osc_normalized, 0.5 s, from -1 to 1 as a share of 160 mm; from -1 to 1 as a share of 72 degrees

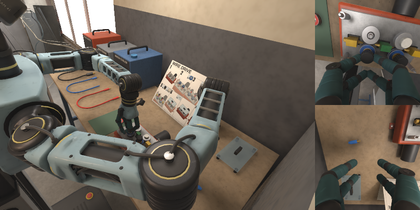R 498 -364 1001, 0 1 -100, -3 100 1, 40, tips 19 -28 131, 19 28 131, -19 28 131, -19 -28 131. L 346 -101 943, -14 -2 -99, 16 -99 0, 18, tips 19 17 130, 19 -18 131, -19 -5 127, -19 5 127. Base. Camera 92 -562 1456, 55 60 -58, 76 -65 6

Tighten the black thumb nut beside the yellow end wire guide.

[0.000, 0.000, 0.000, 0.000, 0.000, 0.000, 0.28, 0.000, 0.000, 0.000, 0.000, 0.000, 0.000, 0.000, 0.000, 0.000, 0.000, 0.000, 0.000, 0.007, 0.047, 0.000, 0.001, 0.004, -0.311, 0.93, 0.000, 0.000, 0.000, 0.000, 0.000, 0.000, 0.000, 0.000, 0.000, 0.000, 0.000, 0.000, 0.000, 0.000, 0.000]
